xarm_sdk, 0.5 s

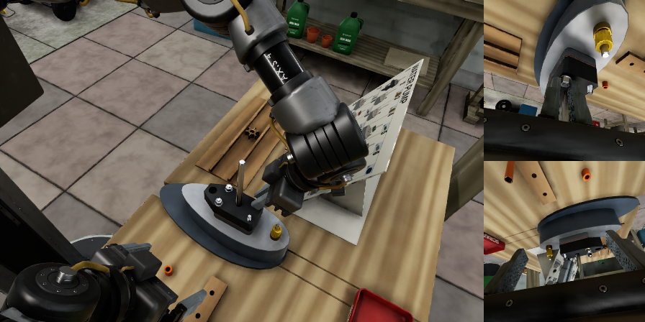R 466 -7 992, 17 56 -81, -96 29 0, 110. L 552 200 946, -47 -2 -88, 5 -100 0, 12. Base. Camera 602 -128 1468, -18 61 -77, 94 34 5
right.set_servo_cartesian([465.8, -7.3, 991.7, -179.9, 36.1, -107.0])
right.set_gripper_position(847)
left.set_servo_cartesian([551.6, 199.5, 946.4, -180.0, 28.3, 3.0])
left.set_gripper_position(93)
base.move(0.0, 0.0, 0.0)

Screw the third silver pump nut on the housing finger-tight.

right.set_servo_cartesian([465.8, -7.1, 991.8, -179.9, 36.1, -106.9])
left.set_servo_cartesian([551.9, 199.6, 946.2, -180.0, 28.3, -20.4])
left.set_gripper_position(1)
